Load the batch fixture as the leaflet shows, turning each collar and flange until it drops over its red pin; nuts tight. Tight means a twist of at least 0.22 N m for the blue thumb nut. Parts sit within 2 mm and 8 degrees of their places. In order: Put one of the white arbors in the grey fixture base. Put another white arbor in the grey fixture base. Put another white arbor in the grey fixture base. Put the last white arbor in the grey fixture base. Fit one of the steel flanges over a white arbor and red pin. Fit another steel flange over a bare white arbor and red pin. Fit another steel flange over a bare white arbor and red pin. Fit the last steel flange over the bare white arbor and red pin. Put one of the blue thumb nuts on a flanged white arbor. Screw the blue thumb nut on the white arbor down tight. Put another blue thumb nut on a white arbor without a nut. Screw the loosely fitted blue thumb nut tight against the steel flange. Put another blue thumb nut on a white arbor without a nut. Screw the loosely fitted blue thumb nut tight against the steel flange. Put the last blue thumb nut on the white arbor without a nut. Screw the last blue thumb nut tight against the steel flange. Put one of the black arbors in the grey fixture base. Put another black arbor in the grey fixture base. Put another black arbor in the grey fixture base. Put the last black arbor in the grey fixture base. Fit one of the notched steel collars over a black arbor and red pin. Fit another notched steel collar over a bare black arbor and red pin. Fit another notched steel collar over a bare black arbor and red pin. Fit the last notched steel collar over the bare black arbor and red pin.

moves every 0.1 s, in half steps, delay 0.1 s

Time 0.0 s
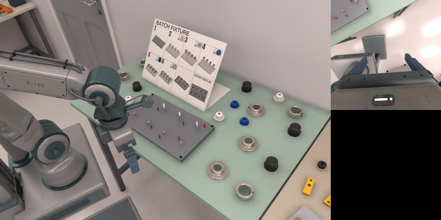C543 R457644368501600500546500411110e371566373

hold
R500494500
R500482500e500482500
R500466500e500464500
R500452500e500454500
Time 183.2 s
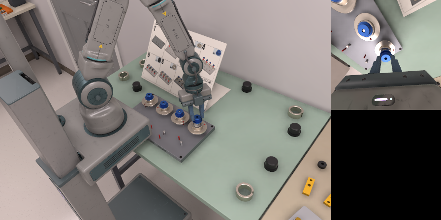C543 R509690442504599487596500529028e467554455

R499500498
R497500497
hold
R498500499
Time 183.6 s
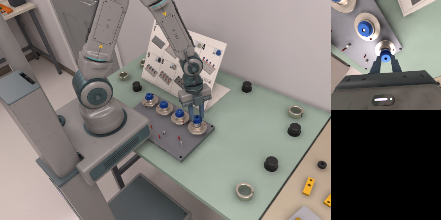C543 R509690441504599487596500529028e467554455

R499504498
R499510498
R500514500
R498514501
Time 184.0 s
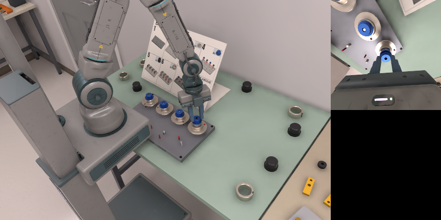C543 R509692441504599487596500529028e468555455

R500512500
R500510500
hold
hold
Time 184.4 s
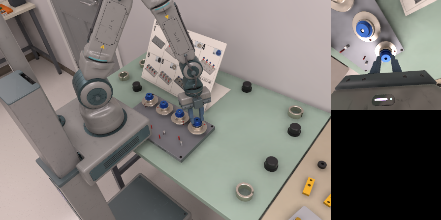C543 R509694441504599487596500529028e470556455

R500506500501500502514
hold
hold
hold
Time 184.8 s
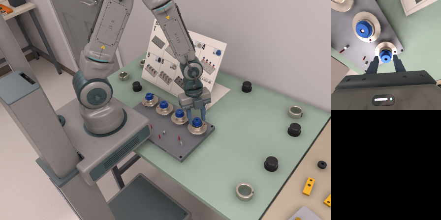C543 R509694441504599487596500529042e471556455

R498498501502498499500
R501500502507490502500
R501500502514478504500
R502498499517452508500e511494432
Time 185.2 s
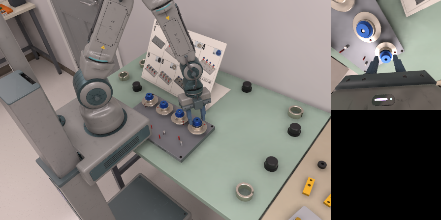C543 R509694442503600492593500536042e471556450

R500498500517426509500
R501500502510408507500
R500500500505398503500
R500500500502394499500
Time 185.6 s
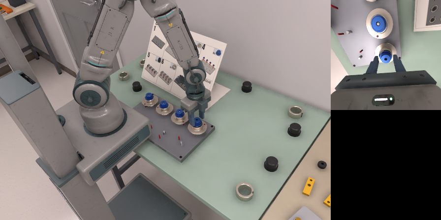C543 R509694442500600500555500584042e473555437

R498500501500396500500
R500500500500398500500e506506448
R500500500502402499500e506510429
R501498498502422499500e505510432
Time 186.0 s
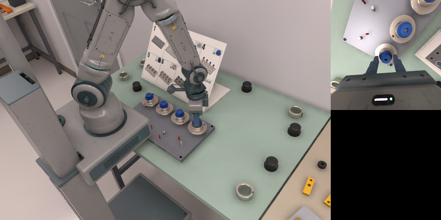C543 R509694442500600500483500599042e474556426

R500500500500446500500e504510449
R501500502500472500500
hold
hold
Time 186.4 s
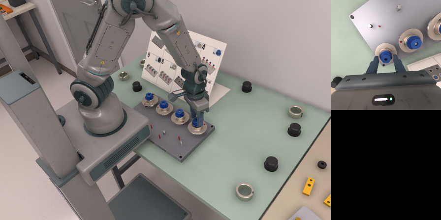C543 R509694442500600500458500591042e474558419

hold
R500500500500502500460
R500500500500500500460
R500500500500500500471
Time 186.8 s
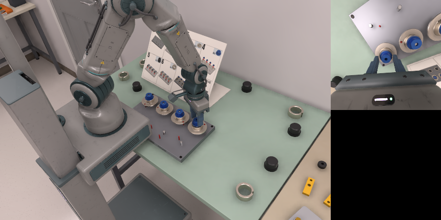C543 R509694442500600500459500591028e474558420

hold
R500500500500508500500
R500500500500548500500e501500502
R500500500500594500500
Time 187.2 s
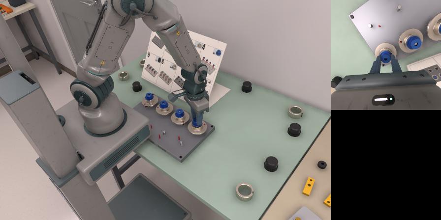C543 R509694442500600500464500593028e474558420

R500500500500616500500
R500500500498620501500
R500500500498620501500
R500500500498620501500
